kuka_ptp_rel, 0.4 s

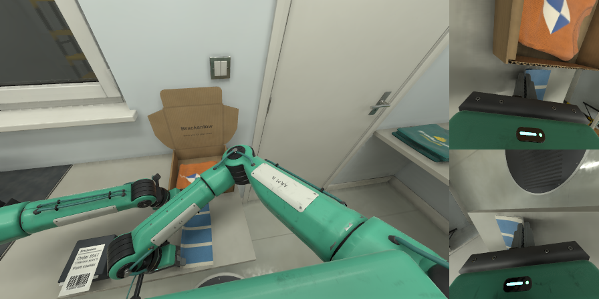R joints 74 -18 -110 98 -95 102 -59, 263 117 27, 1 -46 -89, 0 89 -46, 2. L joints 66 51 -96 122 60 -49 79, 468 116 28, 18 -45 -87, 1 -89 46, 2. Torso joints 630. Base. Camera 137 -10 646, 72 -11 -68, -15 -99 0

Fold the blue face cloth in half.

R: PTP_REL {A1 -0.89, A2 -2.01, A3 -1.00, A4 -3.78, A5 1.02, A6 1.14, A7 -1.37}
R: GRIP(0.4)
L: PTP_REL {A1 -1.30, A2 1.79, A3 -0.01, A4 -0.77, A5 1.37, A6 4.01, A7 -2.75}
L: GRIP(0.2)
